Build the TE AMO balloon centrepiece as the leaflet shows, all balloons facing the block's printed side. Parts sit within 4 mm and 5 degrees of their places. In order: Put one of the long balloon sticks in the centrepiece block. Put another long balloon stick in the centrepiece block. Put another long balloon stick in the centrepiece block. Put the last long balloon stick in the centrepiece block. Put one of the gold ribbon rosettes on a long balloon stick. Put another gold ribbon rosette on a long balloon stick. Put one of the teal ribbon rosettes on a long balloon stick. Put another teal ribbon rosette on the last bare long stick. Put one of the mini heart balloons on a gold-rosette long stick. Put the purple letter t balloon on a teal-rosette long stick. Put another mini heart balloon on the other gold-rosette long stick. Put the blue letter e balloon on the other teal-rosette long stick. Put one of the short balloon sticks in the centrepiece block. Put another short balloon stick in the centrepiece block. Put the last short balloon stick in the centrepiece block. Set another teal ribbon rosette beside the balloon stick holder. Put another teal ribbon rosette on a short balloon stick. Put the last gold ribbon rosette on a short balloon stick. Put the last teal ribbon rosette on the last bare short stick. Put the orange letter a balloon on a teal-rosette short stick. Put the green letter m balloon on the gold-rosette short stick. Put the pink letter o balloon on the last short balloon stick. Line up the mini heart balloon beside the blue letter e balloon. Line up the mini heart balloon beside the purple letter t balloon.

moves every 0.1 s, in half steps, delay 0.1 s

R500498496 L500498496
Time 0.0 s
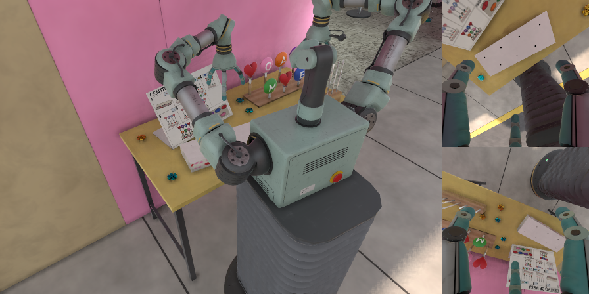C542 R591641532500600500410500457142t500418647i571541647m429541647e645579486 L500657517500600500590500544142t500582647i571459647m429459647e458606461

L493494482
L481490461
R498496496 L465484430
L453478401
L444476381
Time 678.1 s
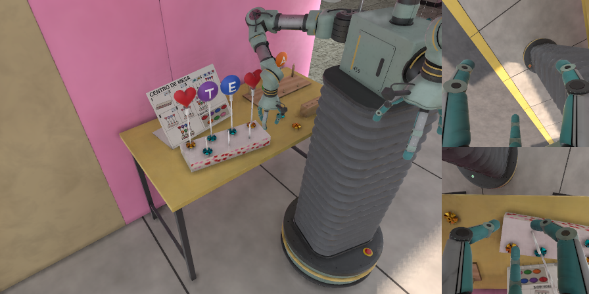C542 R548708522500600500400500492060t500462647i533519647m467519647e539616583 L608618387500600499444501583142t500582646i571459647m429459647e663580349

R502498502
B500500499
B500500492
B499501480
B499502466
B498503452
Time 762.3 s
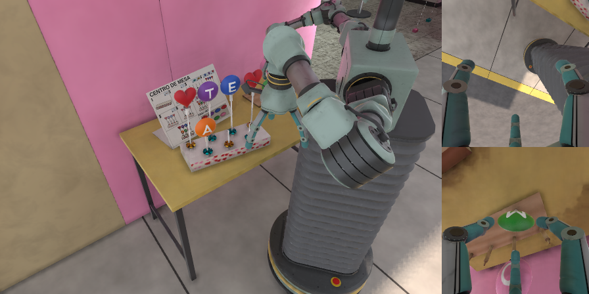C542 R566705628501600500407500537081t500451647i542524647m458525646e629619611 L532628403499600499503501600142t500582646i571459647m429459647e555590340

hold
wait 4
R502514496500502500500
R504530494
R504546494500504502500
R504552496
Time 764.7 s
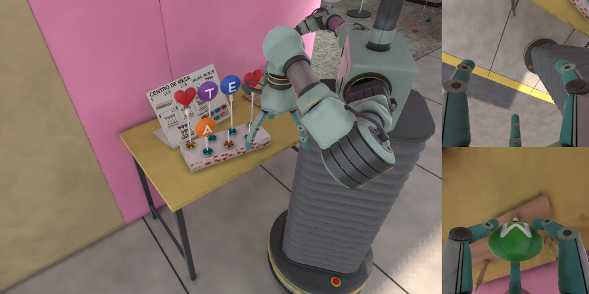C542 R566722628500600500408500539064t500461647i535520647m465520647e623624611 L531628403499600499503501600142t500582646i571459647m429459647e555590340

Rt500506500i495498500m504498500
Rt500506500i495497500m504498500
Rt500506500i495497500m504498500
Rt500506500i495497500m504498500
Rt500502500i499499500m501500500
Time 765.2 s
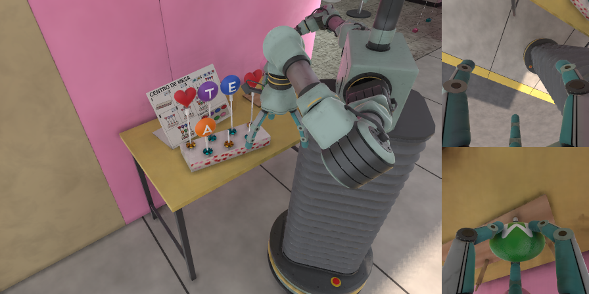C542 R566722628500600500408500539051t500469647i529517647m469518647e623624611 L532628403499600499503501600142t500582646i571459647m429459647e555590340

Rt500504498i496498498m505497498
Ri496498498m505496498
Rt500505498i494498498m507495498
Ri495498499m506496499
Rt500504499
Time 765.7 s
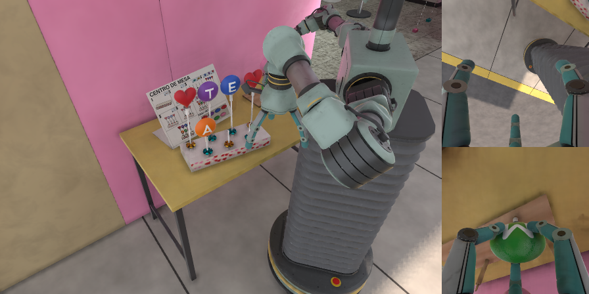C542 R566722628500600500408500539048t500471646i527515646m470518646e623624611 L532628403499600499503501600142t500582646i571459647m429459647e555590340

Ri495499499
R502490498
R500476498
R500464500
R502456500
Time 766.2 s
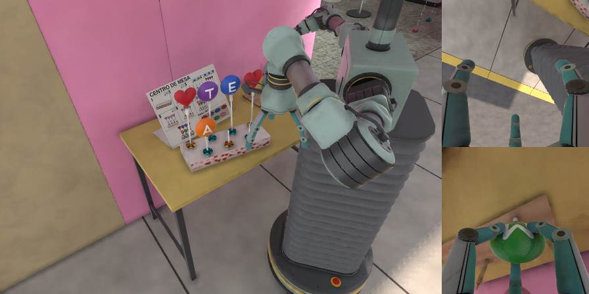C542 R566721628500600500408500539047t500472646i527516646m469518647e623624611 L531628403499600499503501600142t500582646i571459647m429459647e555590340

R502448500
R502436498
R502432496
R502434496
R502448496
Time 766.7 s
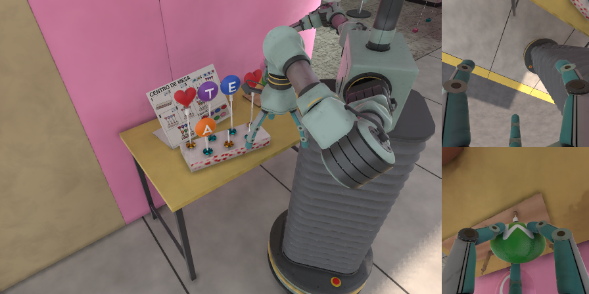C542 R566711628500600500408500539047t500472646i527516646m469518647e628621611 L532628403499600499503501600142t500582646i571459647m429459647e555590340

R502468498
R502484498
hold
hold
hold
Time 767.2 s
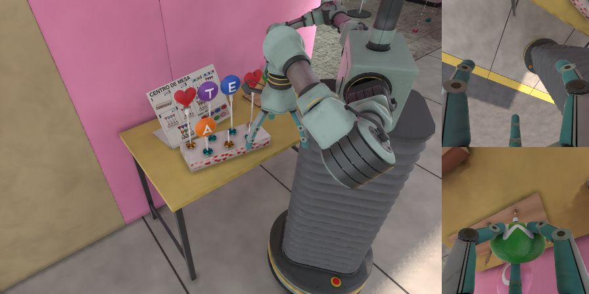C542 R566704628500600500408500539047t500472646i527516646m469518647e630620611 L531628403499600499503501600142t500582646i571459647m429459647e555590340

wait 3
R497480480
R493462460
R488436435500498500500
R485418419
R482406407500496500500
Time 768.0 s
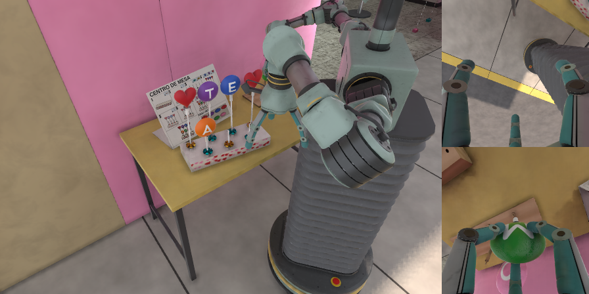C542 R564696619500600500408500538047t500472646i527516646m469518647e632618611 L532628403499600499503501600142t500582646i571459647m429459647e555590340

R482404401e492470499
R483404399
R487406399500496500500
R489406398
R491406398500496500500
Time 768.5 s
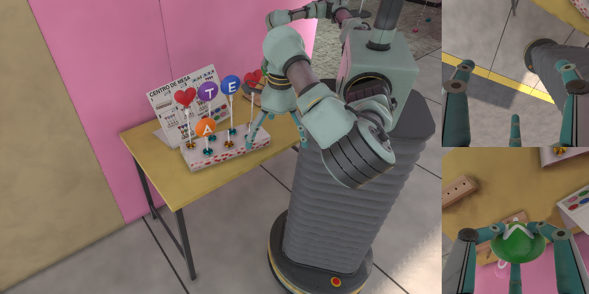C542 R560679601499600500407499537047t500472646i527516646m469518647e631613611 L531628403499600499503501600142t500582646i571459647m429459647e555590340

R493406398500496500500
R495406398500496500500
R497410394500494500500
R499412390500494500500e449428483
R501418386498494500500
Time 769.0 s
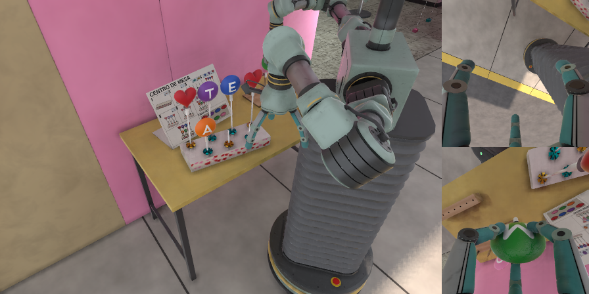C542 R558661580498600501406498534047t500472646i527516646m469518647e624605610 L532628403499600499503501600142t500582646i571459647m429459647e555590340

R502422382498494500500
R502432374500492500500
R501446368500492502500
R493470364500490502500
R483494365498490502500
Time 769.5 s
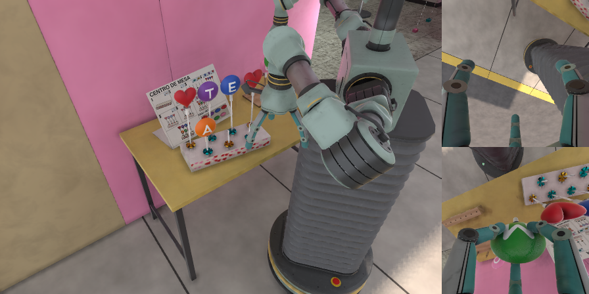C542 R557646553497600501404497528047t500472646i527516646m469518647e608585602 L532628403499600499503501600142t500582646i571459647m429459647e555590340

R468522374498488500500
R454542383498490502500
R439558396498490502500
R426566407498490502500
R413572420498490502500
